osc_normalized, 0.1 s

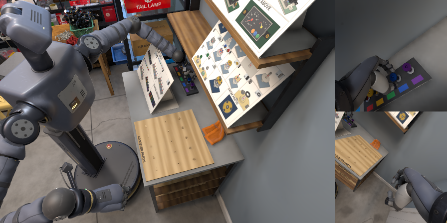R 442 -300 352, 0 0 -100, 76 65 0, 11, tips 17 28 107, 17 66 108, 6 43 74, -10 40 66, -21 39 60. L 481 605 66, -7 -4 -100, -83 -55 8, 30, tips 15 -24 124, 24 -69 126, 6 -70 126, -10 -40 66, -21 -39 60. Base. Camera 661 -401 1082, -19 55 -81, 95 31 -1

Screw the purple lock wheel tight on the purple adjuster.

[0.000, 0.000, 0.000, 0.000, 0.000, 0.000, 0.76, 0.000, 0.000, 0.000, 0.000, 0.000, 0.000, 0.000, 0.000, 0.000, 0.000, 0.000, 0.000, 0.000, 0.000, 0.000, 0.004, -0.005, 0.032, 0.000, 0.000, 0.000, 0.36, 0.000, 0.000, 0.000, 0.000, 0.000, 0.000, 0.000, 0.000, 0.000, 0.000, 0.000, 0.000, 0.000, 0.000, 0.000, 0.000, 0.000, 0.000]
